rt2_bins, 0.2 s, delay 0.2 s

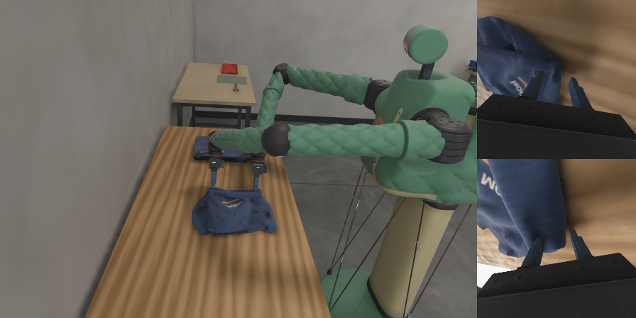R 635 -139 46, 3 36 -93, -8 -93 -36, 51. L 840 -161 55, 3 37 -93, -7 -93 -37, 50. Base. Camera 835 1176 910, -7 -88 -47, -100 5 6

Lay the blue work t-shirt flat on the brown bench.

0 127 123 136 127 128 128 138 126 127 146 122 127 139 139 128 128 128
